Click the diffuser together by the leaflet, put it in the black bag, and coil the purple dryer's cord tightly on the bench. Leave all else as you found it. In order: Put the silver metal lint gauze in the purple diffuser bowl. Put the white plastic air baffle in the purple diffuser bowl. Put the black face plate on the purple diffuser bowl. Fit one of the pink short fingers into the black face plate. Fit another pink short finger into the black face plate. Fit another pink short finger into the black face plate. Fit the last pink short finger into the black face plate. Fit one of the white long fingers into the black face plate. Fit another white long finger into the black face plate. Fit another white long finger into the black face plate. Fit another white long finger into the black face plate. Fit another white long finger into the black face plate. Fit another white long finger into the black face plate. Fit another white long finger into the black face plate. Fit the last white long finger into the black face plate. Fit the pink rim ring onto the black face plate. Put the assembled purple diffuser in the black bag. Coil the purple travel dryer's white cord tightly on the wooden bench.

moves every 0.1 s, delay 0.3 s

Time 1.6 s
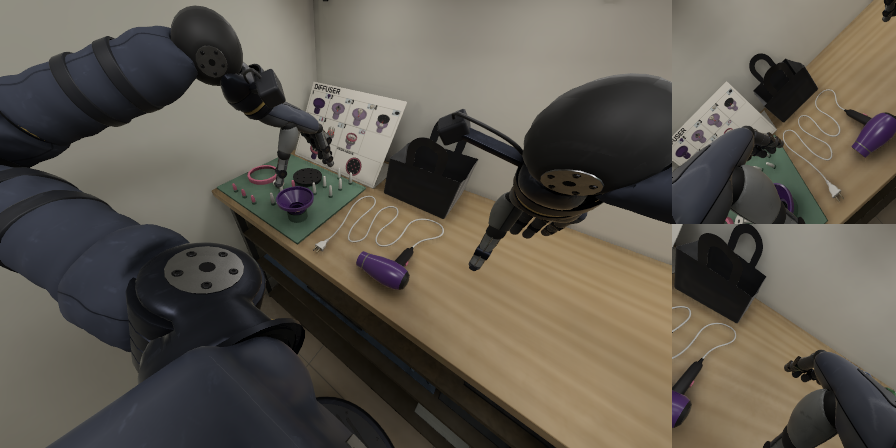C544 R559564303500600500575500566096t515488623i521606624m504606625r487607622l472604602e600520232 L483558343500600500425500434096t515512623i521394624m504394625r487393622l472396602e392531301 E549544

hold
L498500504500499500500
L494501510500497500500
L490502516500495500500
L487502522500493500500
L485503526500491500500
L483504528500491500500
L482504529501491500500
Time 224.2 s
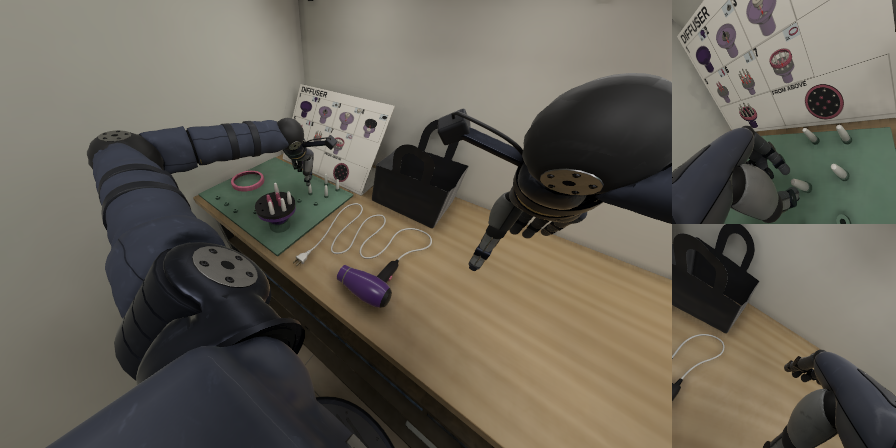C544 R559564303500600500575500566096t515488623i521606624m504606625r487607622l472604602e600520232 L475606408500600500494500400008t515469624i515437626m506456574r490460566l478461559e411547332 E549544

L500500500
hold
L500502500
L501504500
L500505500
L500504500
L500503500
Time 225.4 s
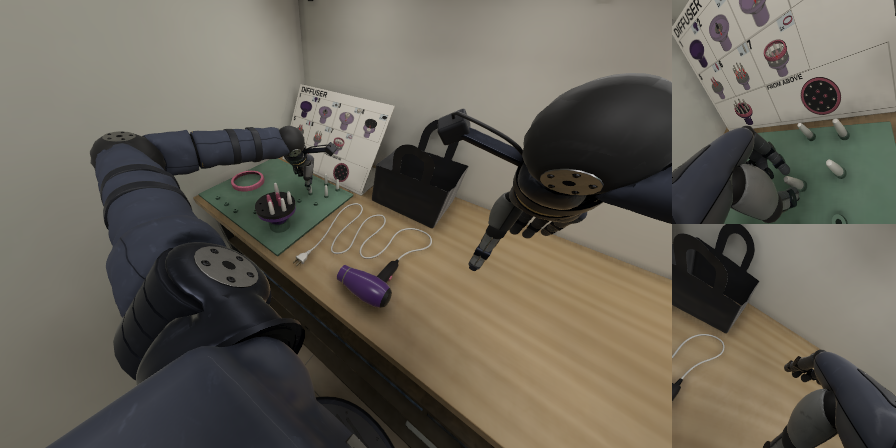C544 R559564303500600500575500566096t515488623i521606624m504606625r487607622l472604602e600520232 L475610408500600500494500400008t515469624i515437626m506456574r490460566l478461559e411548333 E549544

Lt500495500i501505500
hold
Lt500495500i501506500
Lt499495500i500506500
Li500506500
Lt500497499i500504499
Lt501493497i501508496m501500498r500500497l501500498
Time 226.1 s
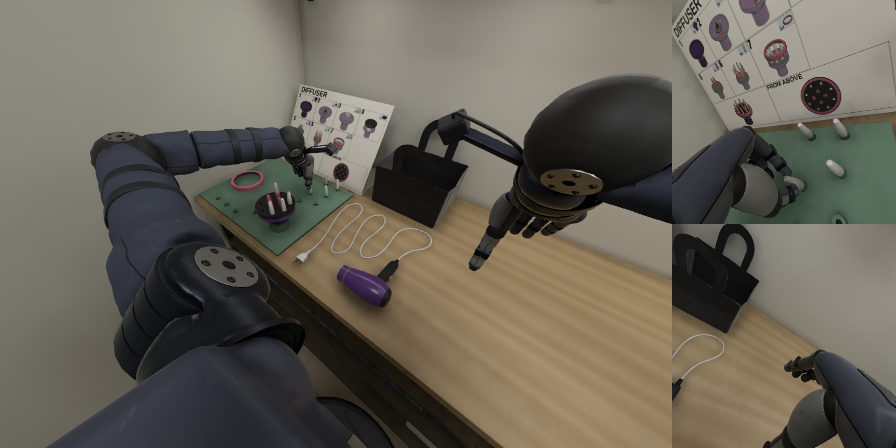C544 R559564303500600500575500566096t515488623i521606624m504606625r487607622l472604602e600520232 L475610408500600500494500400001t515465625i516442626m506456574r490460566l478461559e411548333 E549544

Lt502491496m501500497
Lt502489497i502509497m500500497r500500497l501499497
Lm500500497r500500497
Lm500500497r500500497l500500498
Li501510496m500500497r500500497l500500498
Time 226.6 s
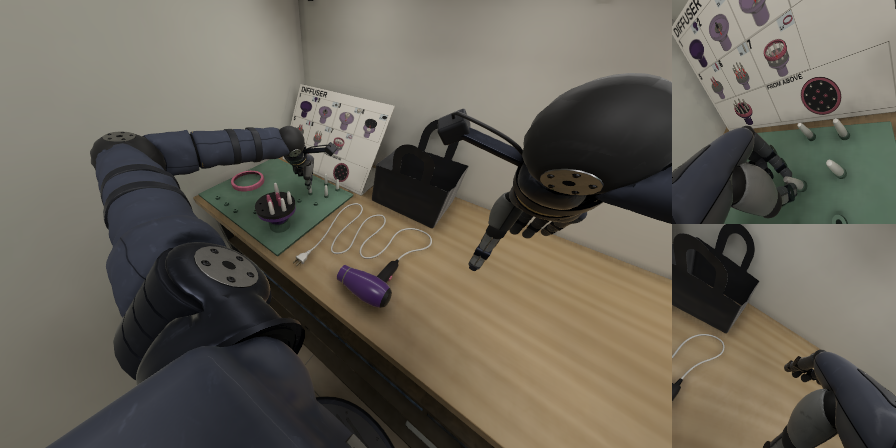C544 R559564303500600500575500566096t515488623i521606624m504606625r487607622l472604602e600520232 L475610408500600500494500400000t515464624i516444625m507456572r490460564l479461557e411548333 E549544

hold
Lm500500497r500499497l500499498
hold
hold
L500494500i502510497m500500497r500499498l500499498
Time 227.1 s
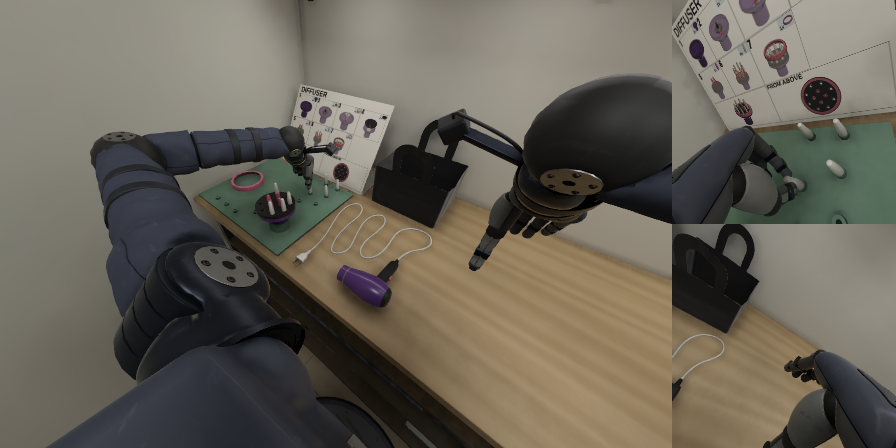C544 R559564303500600500575500566096t515488623i521606624m504606625r487607622l472604602e600520232 L475610408500600500494500400000t515463624i516444625m506456568r490460560l479460554e411548333 E549544

L500488499
L500481498
L499477496500501500500m500499499r499499499
L498475493500502500500
L497475490500502500500
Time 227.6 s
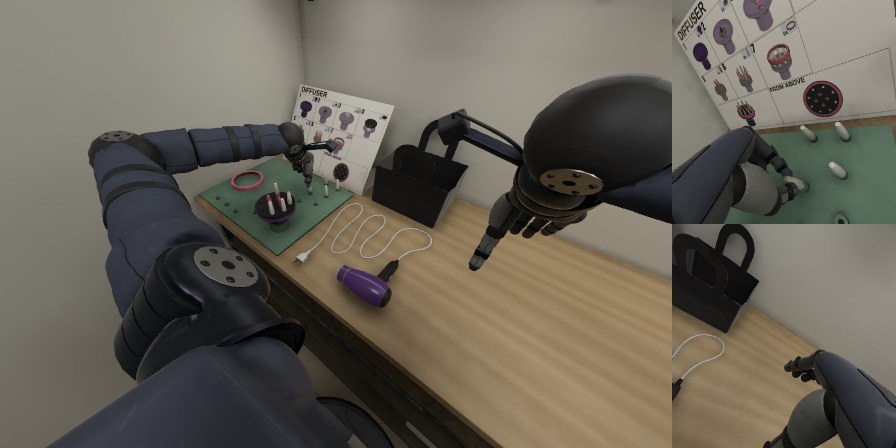C544 R559564303500600500575500566096t515488623i521606624m504606625r487607622l472604602e600520232 L475607408500600500494500400000t515463624i517444626m506456564r490458557l478458552e411547332 E549544

L497475490500502500500
L496474491500503500500
L496473491e494496493
L496473490499502500500
L495474489499503500500
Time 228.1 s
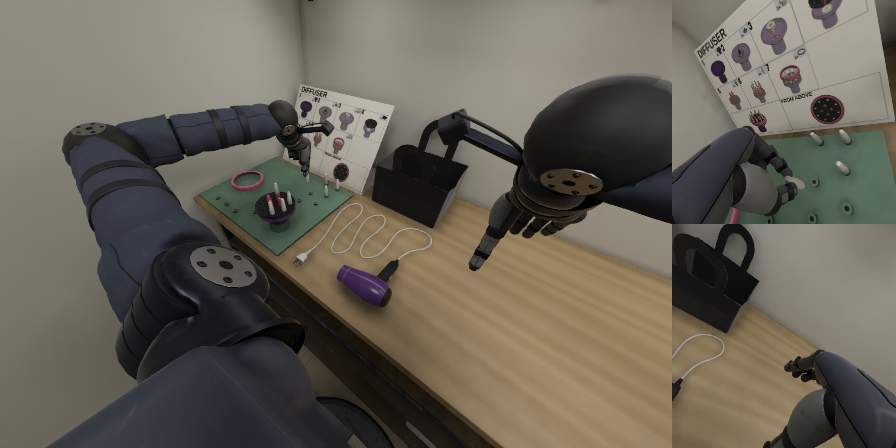C544 R559564303500600500575500566096t515488623i521606624m504606625r487607622l472604602e600520232 L474593403500600500490500400000t515463624i517444626m507455563r490458556l478458551e408543329 E549544

L495476488
L493481484500502500500
L492486480500503500500
L491490477
L490494475500502500500
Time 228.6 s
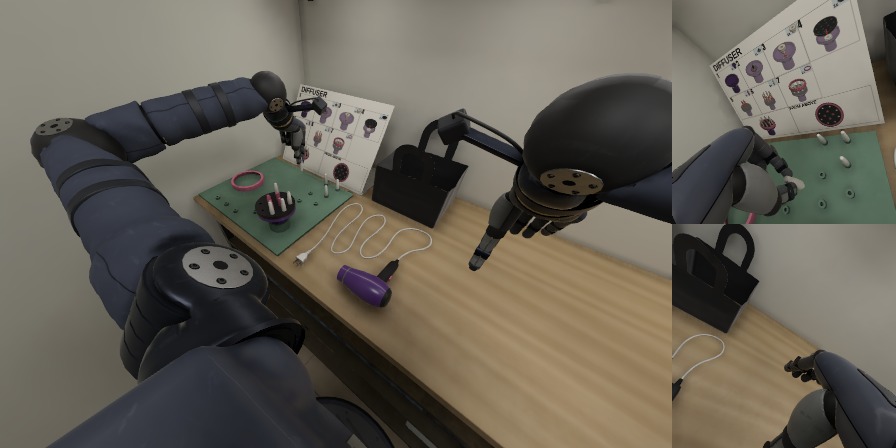C544 R559564303500600500575500566096t515488623i521606624m504606625r487607622l472604602e600520232 L471579397500600500486500401000t515463624i517444626m507455563r490458556l478458551e404539324 E549544

L490496474500502500500
L491497474499503500500
L491499476
L492501479500502500500
L494508484
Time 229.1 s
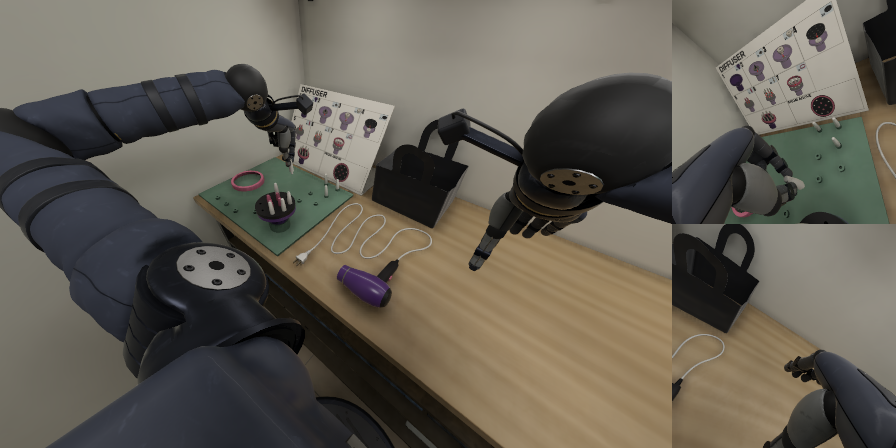C544 R559564303500600500575500566096t515488623i521606624m504606625r487607622l472604602e600520232 L466575384500600500482500402000t515463624i517444626m507455563r490458556l478458551e397532312 E549544

L497516490
L499520496t503490497r500499500
L500520500
L499515500
L499509499
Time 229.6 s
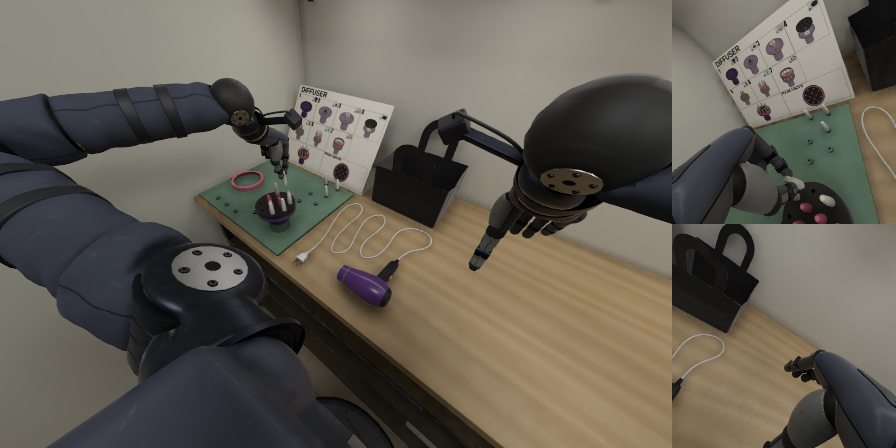C544 R559564303500600500575500566096t515488623i521606624m504606625r487607622l472604602e600520232 L463580376500600500480500402000t515463624i517444626m507455563r490458556l478458551e393529303 E549544

L500504499
L500501500
hold
hold
L500501501
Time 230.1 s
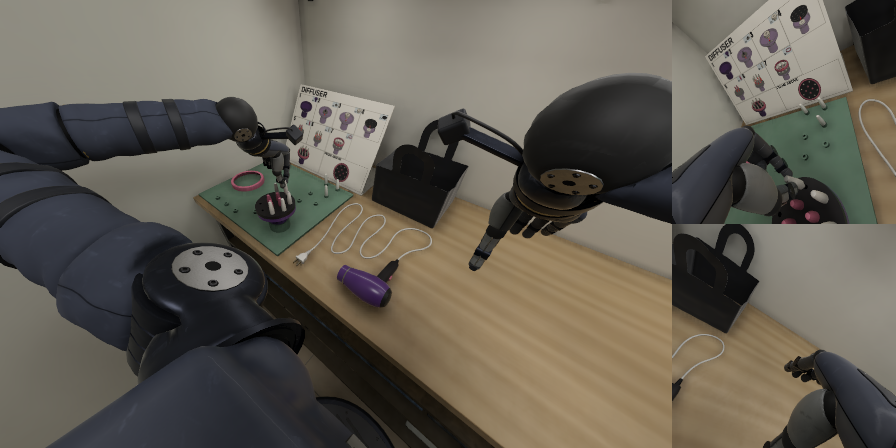C544 R559564303500600500575500566096t515488623i521606624m504606625r487607622l472604602e600520232 L463586375500600500480500402000t516463625i517444626m507455563r490457556l478458551e393529303 E549544

L499502501
L499503501
L500503501
L500502500
L500502499
hold
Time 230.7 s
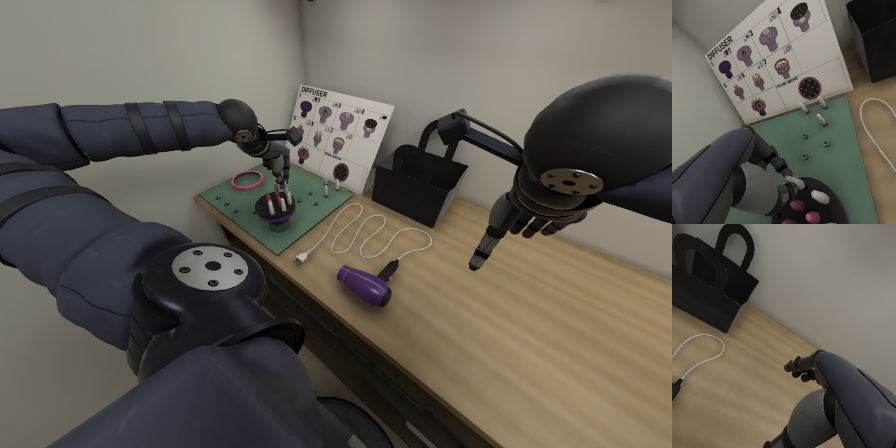C544 R559564303500600500575500566096t515488623i521606624m504606625r487607622l472604602e600520232 L462587376500600500480500402000t516463625i517444626m507455563r490457556l478458551e393529303 E549544

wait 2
L500500500
L500501500
L500503500
L500503500
L500503500
L500503500
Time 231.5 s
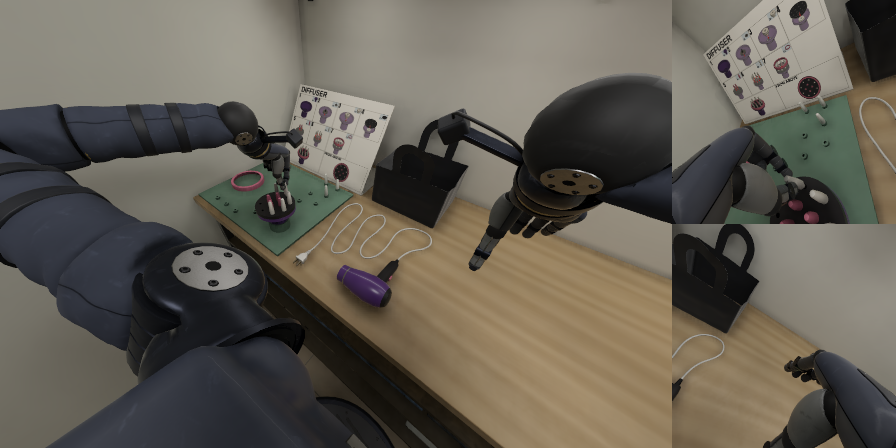C544 R559564303500600500575500566096t515488623i521606624m504606625r487607622l472604602e600520232 L463588376500600500480500402000t516463625i517444626m507455563r490457556l478458551e393529303 E549544

hold
hold
hold
L500502500t502488496i501512496
L500504500t502487496
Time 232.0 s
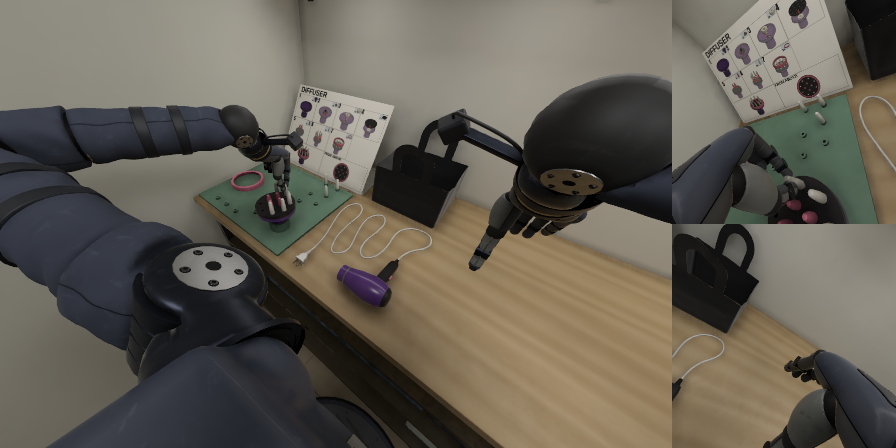C544 R559564303500600500575500566096t515488623i521606624m504606625r487607622l472604602e600520232 L462589376500600500480500402000t516463625i517444626m507455563r490457556l478458551e393530303 E549544

L500505500
hold
L500504499
L500505499
L500505500
L500505500
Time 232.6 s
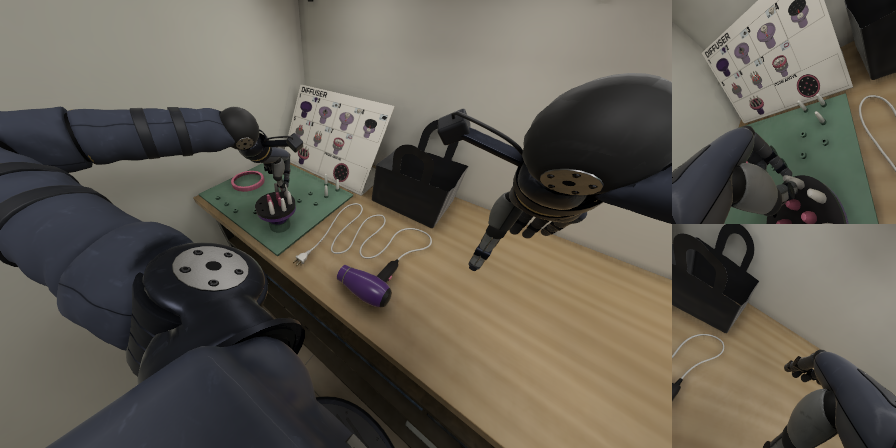C544 R559564303500600500575500566096t515488623i521606624m504606625r487607622l472604602e600520232 L462589376500600500480501402000t516463624i516444626m507455563r490457556l478458551e393530303 E549544

L500506500
hold
L500505500
hold
L499505500
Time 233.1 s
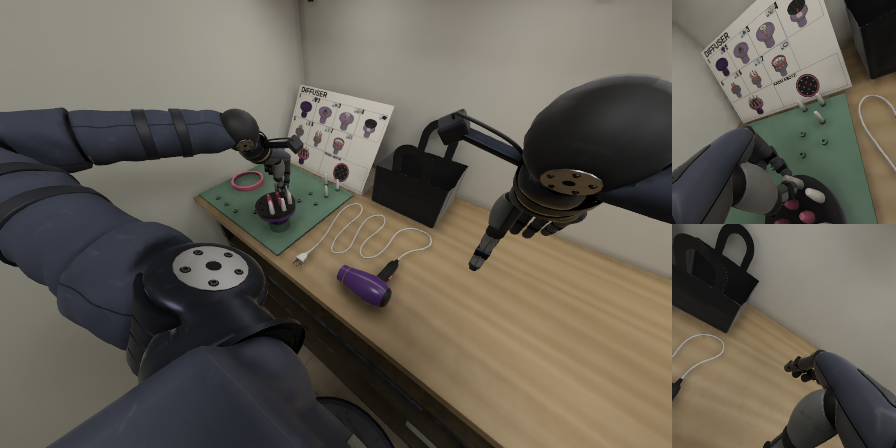C544 R559564303500600500575500566096t515488623i521606624m504606625r487607622l472604602e600520232 L463590376500600501480501402000t516463624i516444626m507455563r490457556l478458551e393530303 E549544

L499506500
hold
hold
L500501500
hold
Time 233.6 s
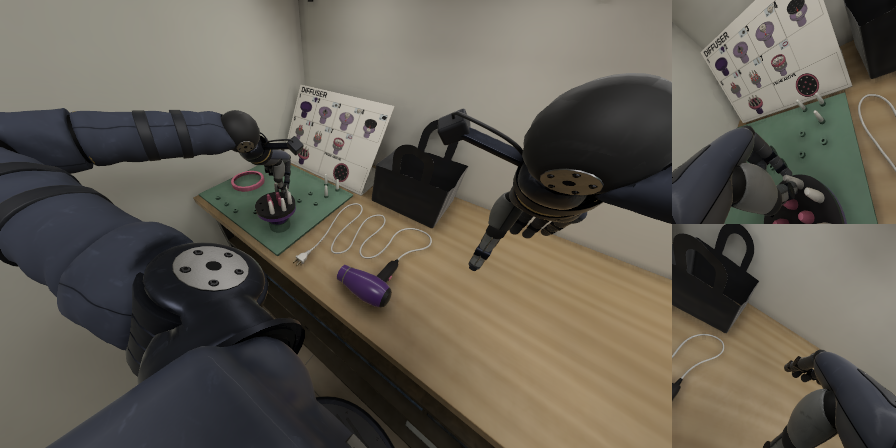C544 R559564303500600500575500566096t515488623i521606624m504606625r487607622l472604602e600520232 L462591376500600501479501402000t516463624i516444626m507455563r490457556l478458551e393530304 E549544

L500500500
L500498499
hold
hold
hold
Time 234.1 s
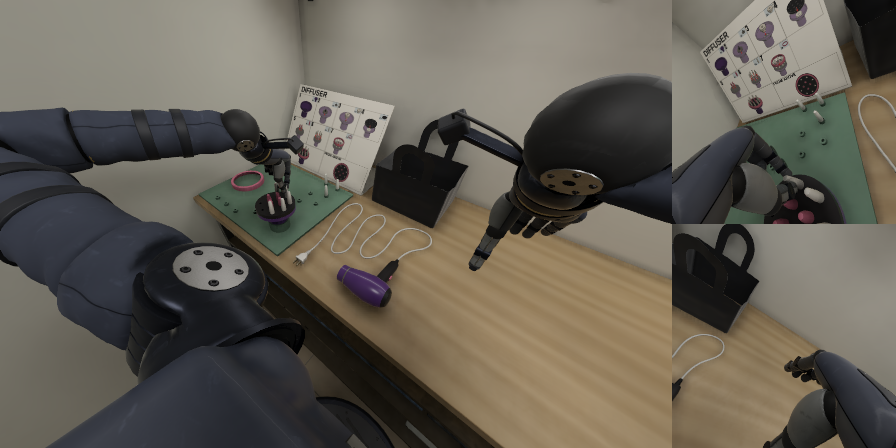C544 R559564303500600500575500566096t515488623i521606624m504606625r487607622l472604602e600520232 L463590376500600500480500402000t516463624i516444626m507455563r490457556l478458551e393530303 E549544

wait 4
L500500500t501494498i501507498
Lt500499500i500501500
Lt500502500i500499500
Lt500503500i500497500
L499497500t500504500i499496500
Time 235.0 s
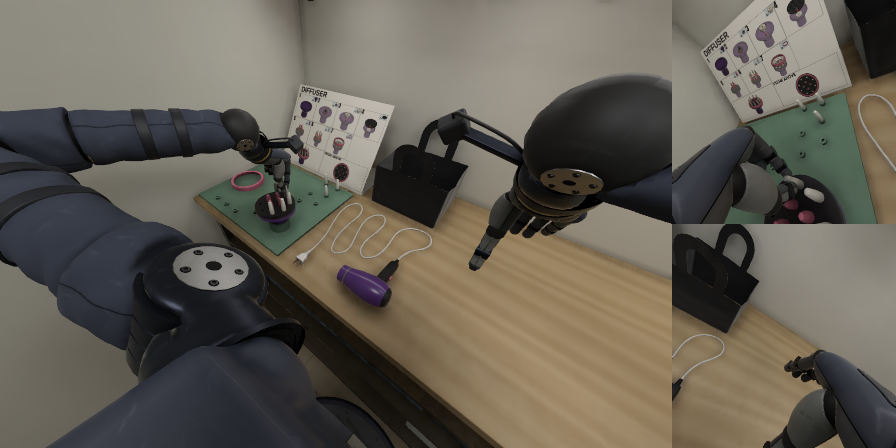C544 R559564303500600500575500566096t515488623i521606624m504606625r487607622l472604602e600520232 L463590376500600500480500402000t516463625i516443626m507455563r490457556l478458551e393529303 E549544

L499493500t500506499i499493499m500500502r500501502l500501501
L500487500t500504500i499495499m500499504r500502504l500500503
L500485500t500502500m500500505r500501503l500501504
L500490500i500499500m500502508r500501507
L500496500i500501500m500502506l501503504
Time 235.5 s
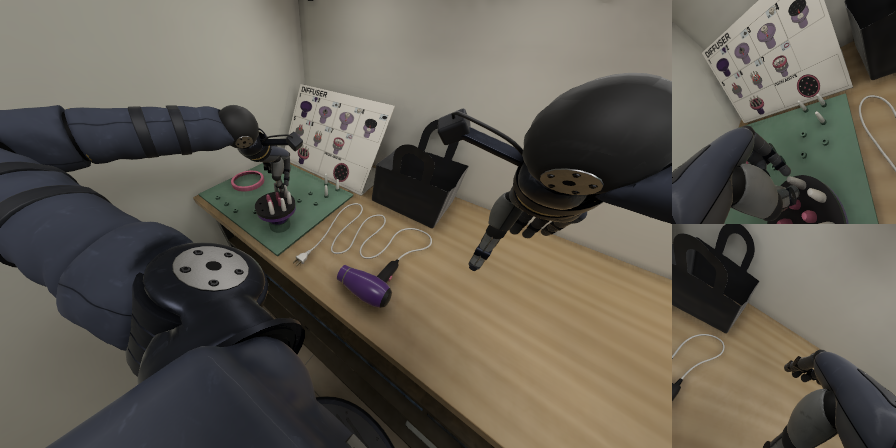C544 R559564303500600500575500566096t515488623i521606624m504606625r487607622l472604602e600520232 L462588376500600500480500402008t515469624i515438626m507455564r490458557l478459552e393529303 E549544

Lr500501505l501502503
Lm500500502l501501503
L501499500
L502494502m499500502
L505490505l500500501
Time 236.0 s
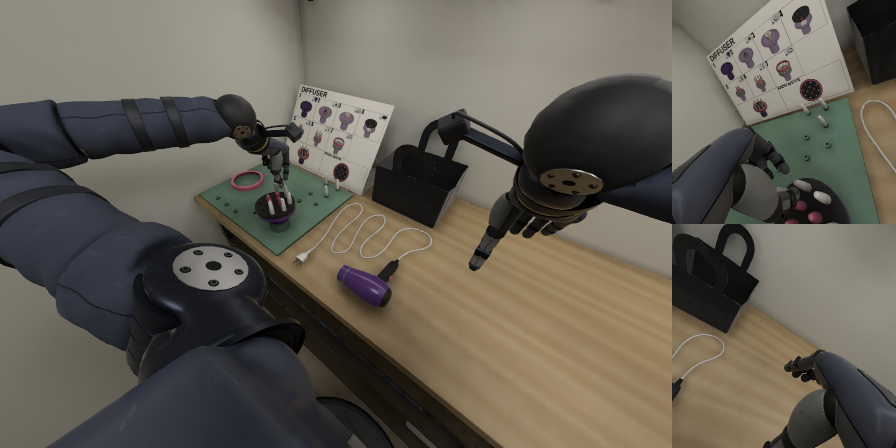C544 R559564303500600500575500566096t515488623i521606624m504606625r487607622l472604602e600520232 L462585376500600500480500402009t515470625i515436625m507457572r490460565l479461558e393529302 E549544

L511490510500499500500
L516493515500498500500
L519497519500498501500
L520499521500498501500
L521500521500498500500
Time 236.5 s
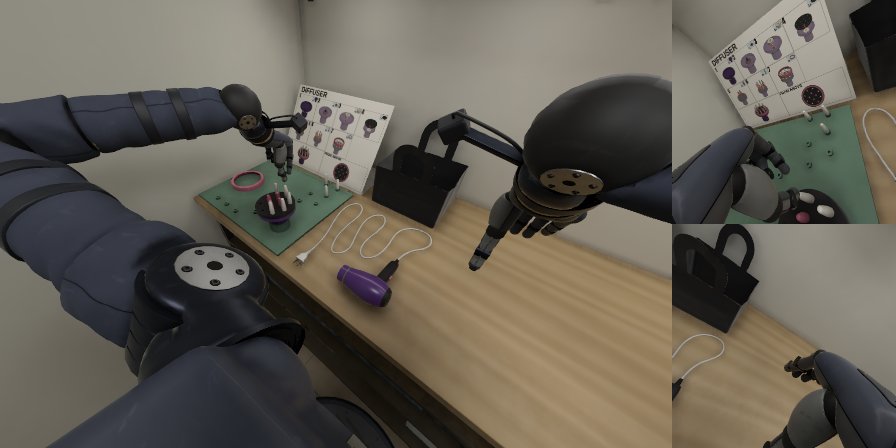C544 R559564303500600500575500566096t515488623i521606624m504606625r487607622l472604602e600520232 L465581378500600500480500402008t515470625i515436625m506457574r490460566l479461559e395530306 E549544

L522501521500498500500
L522501521500498500500
L522502521501497500500
L521503520
L519506518500498500500
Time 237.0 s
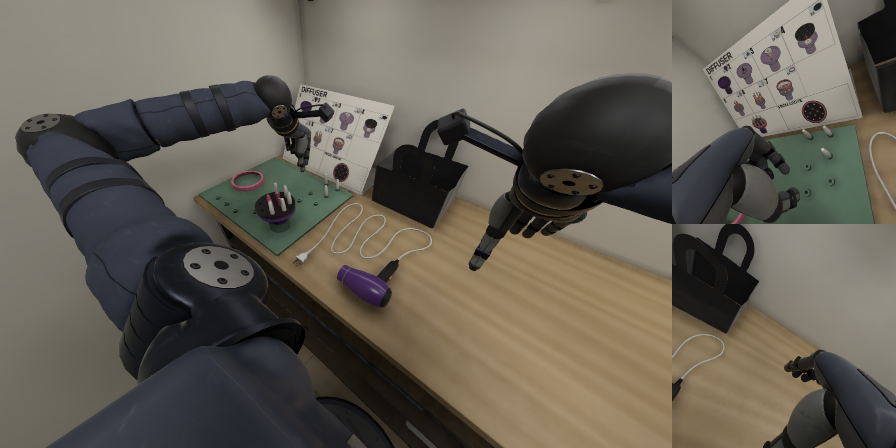C544 R559564303500600500575500566096t515488623i521606624m504606625r487607622l472604602e600520232 L477581391499600499484499401008t515470625i515436625m506457574r490460566l479461560e403537323 E549544

L515511516500498500500
L512517513501498500500
L508522508501498500500
L505526505500498500500
L503527503500498500500
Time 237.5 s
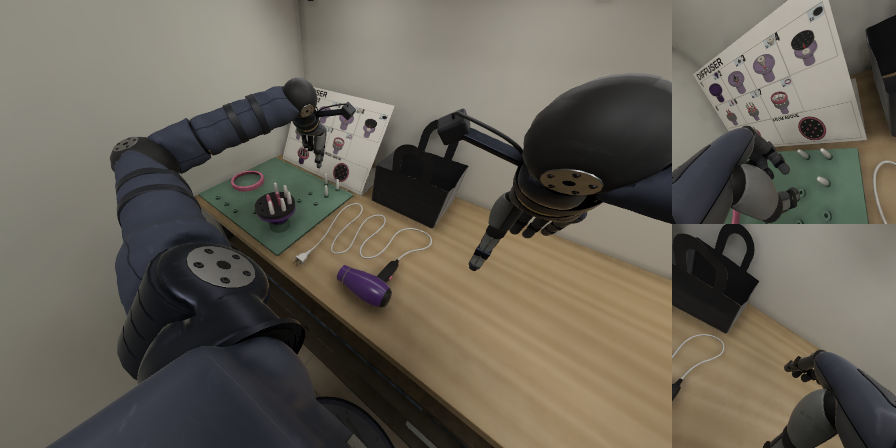C544 R559564303500600500575500566096t515488623i521606624m504606625r487607622l472604602e600520232 L487585401500600499488499401008t515470625i515436625m506457574r490460566l479461560e414551336 E549544

L503526502501498500500
L503527502501498500500
L502526501
L501520501
L500512500
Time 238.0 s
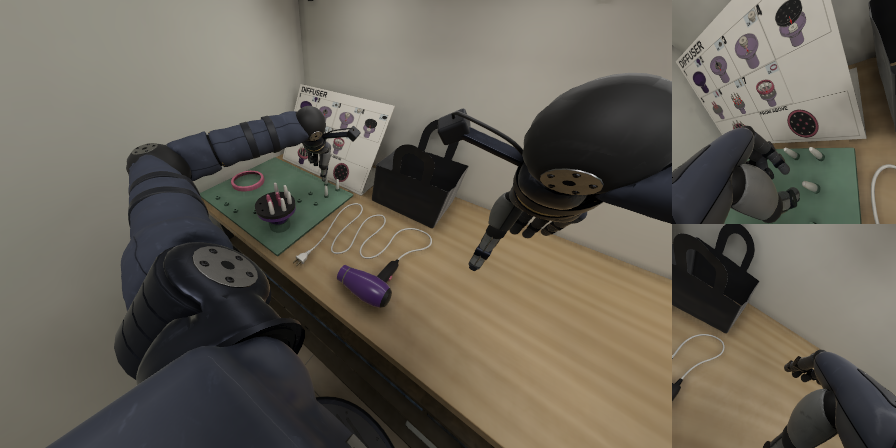C544 R559564303500600500575500566096t515488623i521606624m504606625r487607622l472604602e600520232 L489599403499600500492500400008t515470625i515436625m506457574r490460566l479461560e417555338 E549544

L500505500
hold
hold
L500502499
L499505499
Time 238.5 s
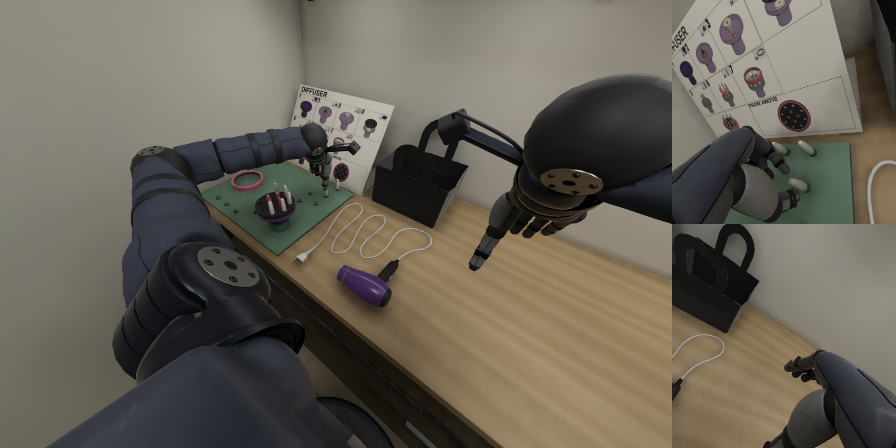C544 R559564303500600500575500566096t515488623i521606624m504606625r487607622l472604602e600520232 L490606404499600500493500400008t515470625i515436625m506457574r490460566l479461560e418556338 E549544

L499506499
L500506499
L500504499
L499502500
L499501500
hold
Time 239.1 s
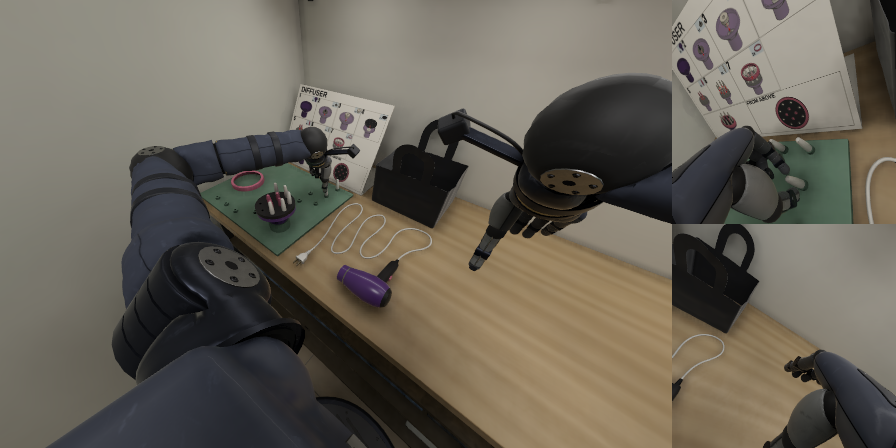C544 R559564303500600500575500566096t515488623i521606624m504606625r487607622l472604602e600520232 L490609403499600500493500400008t515470625i515436625m506457574r490460566l479461560e417556338 E549544

hold
hold
Lt500494500i501505500
hold
Li501505500
Lt500495500i500505500
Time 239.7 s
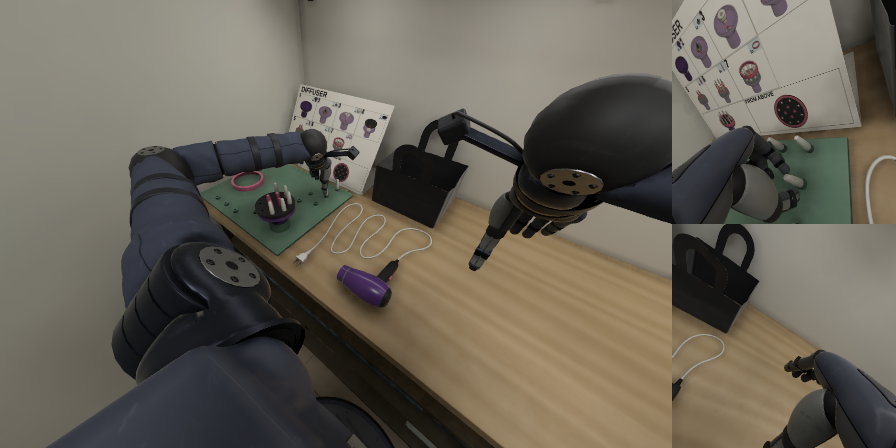C544 R559564303500600500575500566096t515488623i521606624m504606625r487607622l472604602e600520232 L489610403500600500493500400008t515470625i515437625m506457574r490460566l479461560e417556338 E549544

Lt500495500i500505500
Lt500498499i500502499
Lt500495498i501506498m500500499r500500499l500500499
Lt501491496i502509496m501500497r500500497l501500497
Li501508497
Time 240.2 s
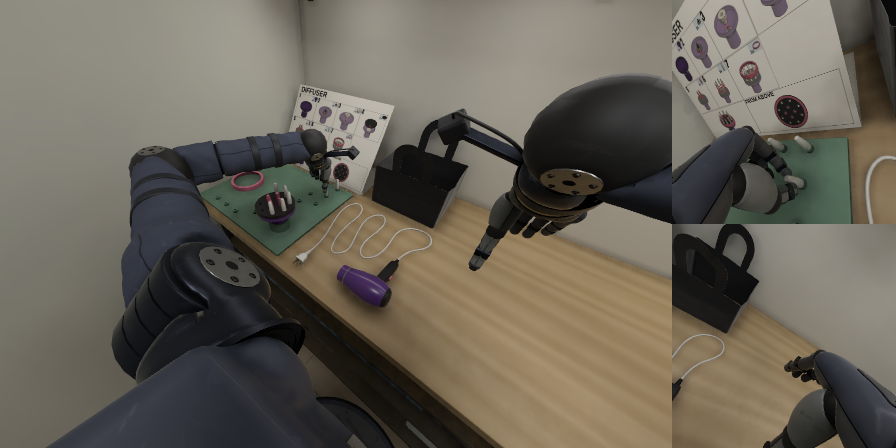C544 R559564303500600500575500566096t515488623i521606624m504606625r487607622l472604602e600520232 L489610403500600500493500400000t515464625i516442626m506457574r490460566l479461560e417556338 E549544

Li501508497m500500497r500500497l501499497
Lm500500497r500500497l501500497
Lm500500497
Lm500500497r500500497l500500498
hold
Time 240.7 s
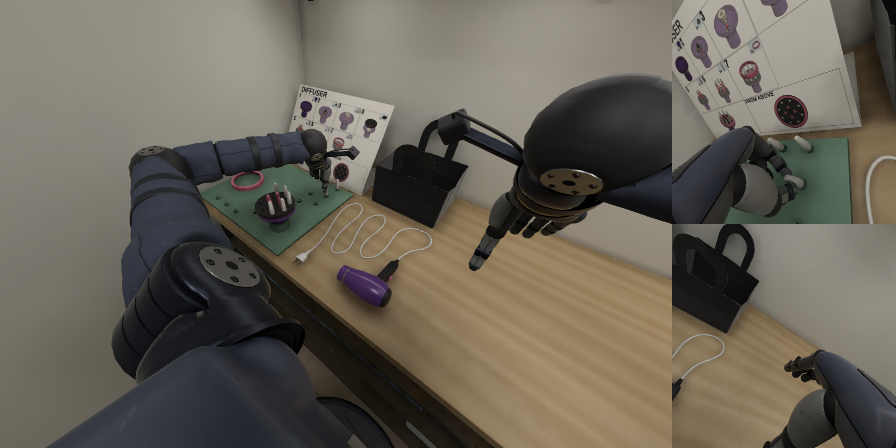C544 R559564303500600500575500566096t515488623i521606624m504606625r487607622l472604602e600520232 L489610403500600500493500400000t515463624i516443625m507457572r490460563l479461556e417556338 E549544

Lm500500497r500499497l500499498
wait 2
L500494500t500492498m500500497r500499498l500499499
L500488500
L499481498
L496477496500501500500m500499499r499498499l500499499
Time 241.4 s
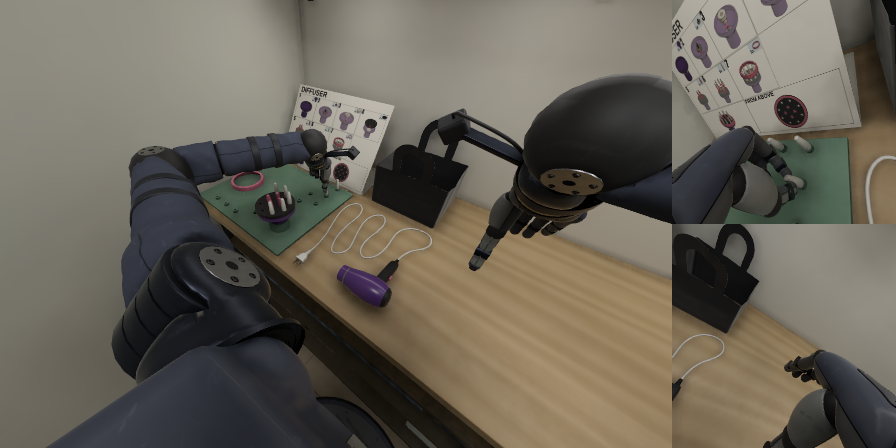C544 R559564303500600500575500566096t515488623i521606624m504606625r487607622l472604602e600520232 L489610403499600500493500400000t515463624i516443625m507456566r490459558l479460552e417556338 E549544

L493475495500502500500
L491475493499502500500
L489474493499502500500
L488474492500502500500
L489474492500502500500
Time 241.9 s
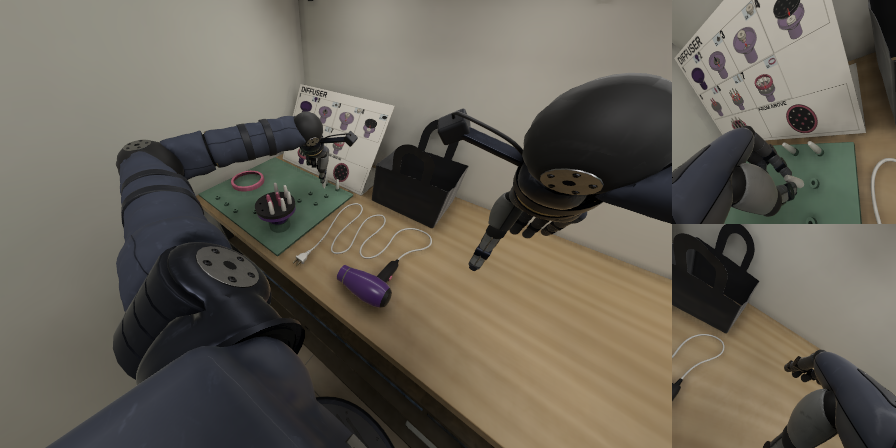C544 R559564303500600500575500566096t515488623i521606624m504606625r487607622l472604602e600520232 L487598402500600500491500400000t515463624i516443625m507455563r490457556l478458551e415553336 E549544

L489474493500502500500
L489475493500503500500e491491490
L488477491
L485482489499502500500
L482486487499502500500
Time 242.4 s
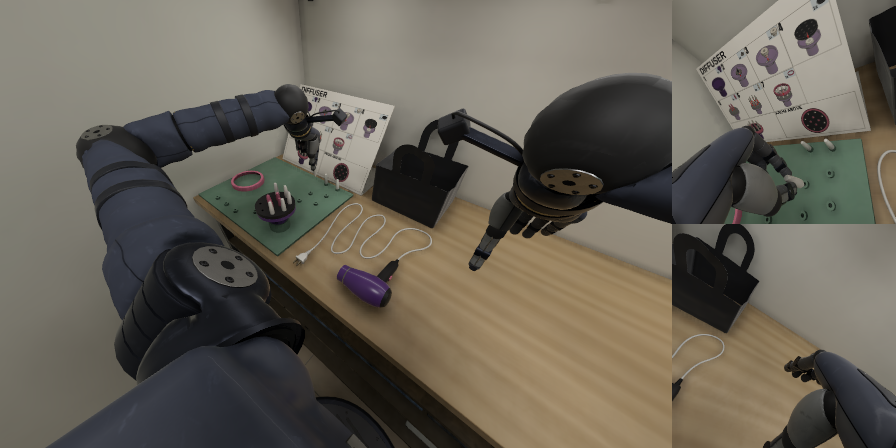C544 R559564303500600500575500566096t515488623i521606624m504606625r487607622l472604602e600520232 L481584398500600500487500401000t515463624i516443625m507455563r490457556l478458551e410544331 E549544

L479492485500502500500
L476496484500502500500
L475498484500502500500
L476497484500503500500
L477497484
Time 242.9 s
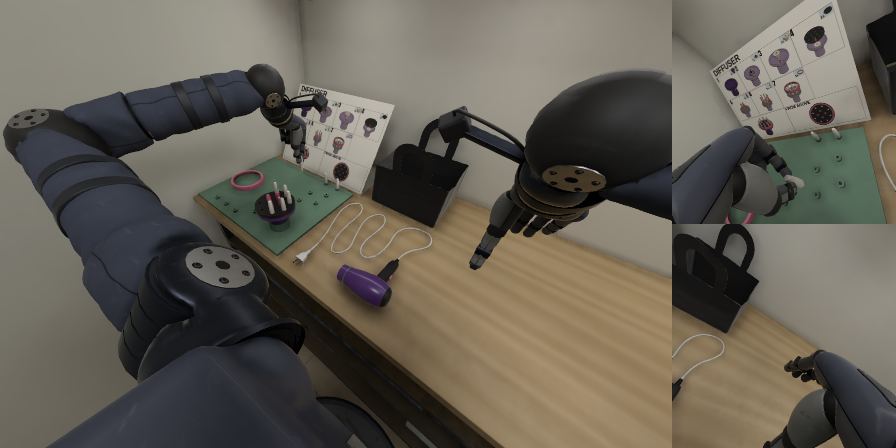C544 R559564303500600500575500566096t515488623i521606624m504606625r487607622l472604602e600520232 L473576392499600500484500401000t515463624i516443625m507455563r490457556l478458551e403535321 E549544

L476497484499502500500
L476497484499502500500
L476497485500502500500
L479499485500502500500
L482502486500502500500
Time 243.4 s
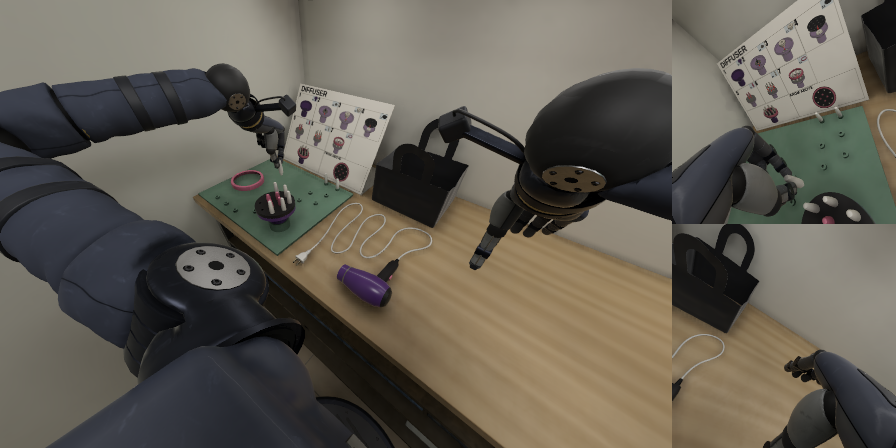C544 R559564303500600500575500566096t515488623i521606624m504606625r487607622l472604602e600520232 L458575382499600500479500402000t515463624i516443625m507455563r490457556l478458551e395528305 E549544

L486509490499502500500
L490516494
L495519498
L499519499
L501515499
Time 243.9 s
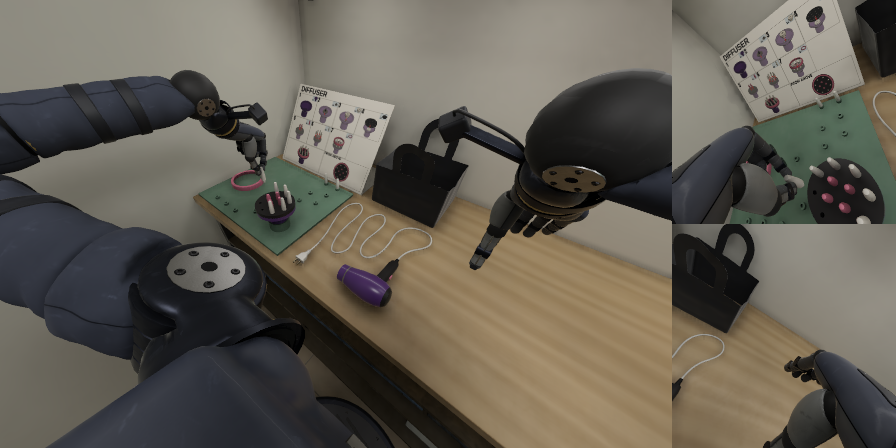C544 R559564303500600500575500566096t515488623i521606624m504606625r487607622l472604602e600520232 L449576376500600500476500403000t515463624i516443625m507455563r490457556l478458551e390527291 E549544

L501510500
L501505500
hold
L500500500
hold
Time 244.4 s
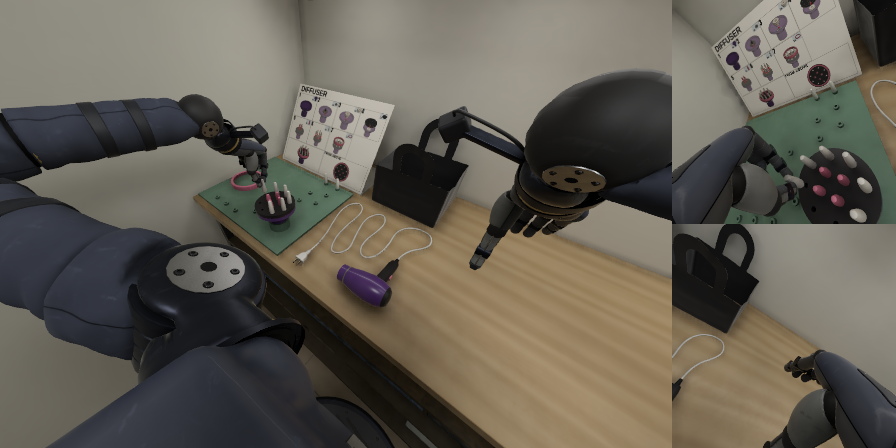C544 R559564303500600500575500566096t515488623i521606624m504606625r487607622l472604602e600520232 L448585375500600499476499403000t515463624i516443625m507455563r490457556l478458551e390528291 E549544

hold
L500501500
L500502500
L500502500
L500502500
L501502500
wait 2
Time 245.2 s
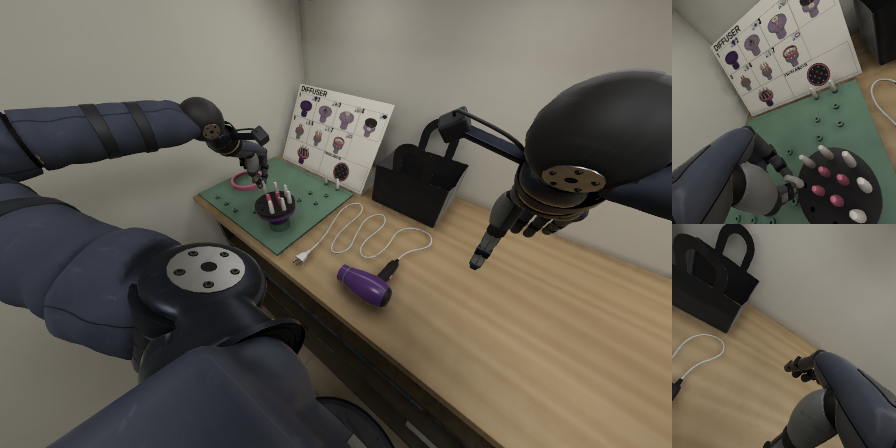C544 R559564303500600500575500566096t515488623i521606624m504606625r487607622l472604602e600520232 L448586375500600499476499403000t515463624i516443625m507455563r490457556l478458551e390528291 E549544

L500500499501500500500
hold
hold
hold
L500501500
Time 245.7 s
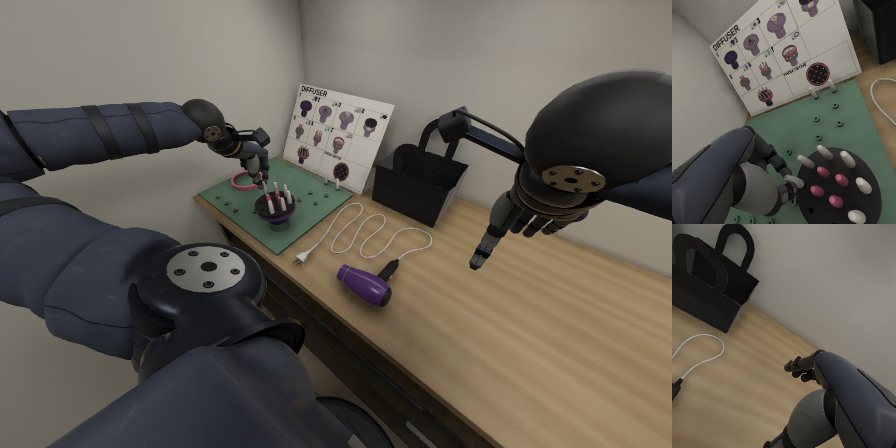C544 R559564303500600500575500566096t515488623i521606624m504606625r487607622l472604602e600520232 L448587375500600500476500403000t515463624i516443625m507455563r490457556l478458551e390528291 E549544

L499502500
L500502500
L500502500
L500502500
L500502500
hold
